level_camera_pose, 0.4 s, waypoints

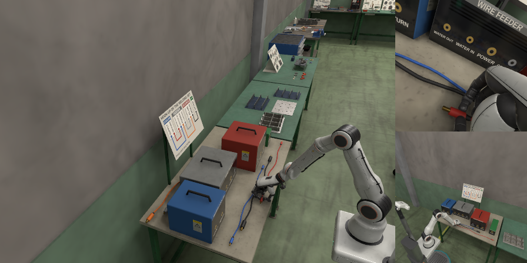R 368 1322 1310, -10 99 -11, -88 -3 48, 0, tips 24 50 153, 27 80 156, 9 61 98, -14 57 88, -30 57 79. Base. Camera 1318, -1 52 85, 100 3 0
R592830578490599489412497548000t500500500i500500500m500500500r500500500l500500500 B500500500

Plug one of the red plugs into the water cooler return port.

R592826578488598485412496548000t502519491i503481489m500500493r499501494l500502495
